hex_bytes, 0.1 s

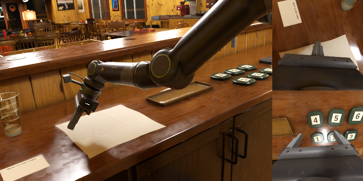R 458 249 1382, 0 100 0, 80 0 59, 110. L -247 376 808, -54 83 -15, -27 0 96, 0. Camera 422, -2 31 95, 100 7 0

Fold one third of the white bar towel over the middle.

8008008008008008000007DC80184B800800800FAC
